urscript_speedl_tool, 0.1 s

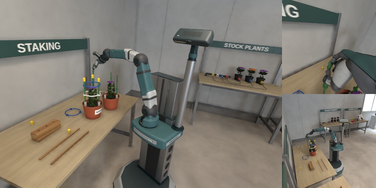R -400 349 1348, -54 84 -12, -22 0 98, 0, tips 18 35 105, 20 56 108, 5 37 72. Base. Camera 1461, 3 38 93, 100 -9 0

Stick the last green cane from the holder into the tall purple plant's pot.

speedl(in_tool([-0.212, -0.027, -0.074, -0.14, 0.02, 0.22]), a=5)
rq_move(255)
set_thumb([0.000, 0.000, 0.000])
set_index([0.000, 0.000, 0.000])
set_middle([0.000, 0.000, 0.000])
set_base([0.000, 0.000, 0.00])
